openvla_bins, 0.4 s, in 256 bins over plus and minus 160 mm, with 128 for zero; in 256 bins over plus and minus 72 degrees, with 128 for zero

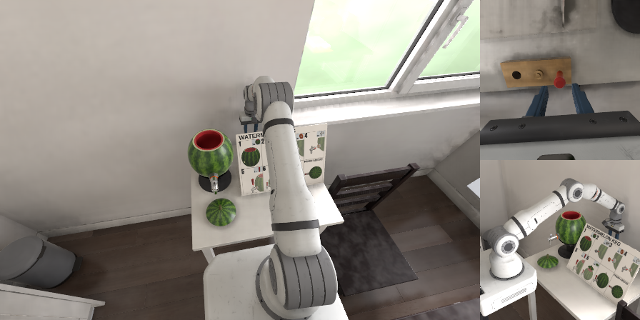R 55 -147 1034, 0 65 76, -98 14 -12, 40. Base. Head -10 50. Camera 837, 0 -64 -77

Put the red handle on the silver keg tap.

128 129 129 128 128 128 92 128 128 128 128 128
